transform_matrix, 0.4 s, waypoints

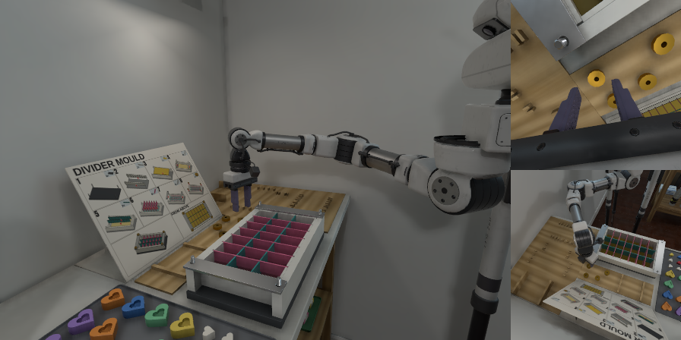R 817 -55 63, 0 0 -100, 30 95 0, 44. Base. Camera 401 711 397, 42 -88 -24, -91 -42 -3
matrix: -0.953 0.302 0.002 0.817 0.302 0.953 0.001 -0.055 -0.001 0.001 -1.000 0.063; gripper: 0.044
base: 0.000 0.000 0.000

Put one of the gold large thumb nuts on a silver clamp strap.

matrix: -0.999 0.034 0.000 0.817 0.034 0.999 0.002 -0.053 0.000 0.002 -1.000 0.046
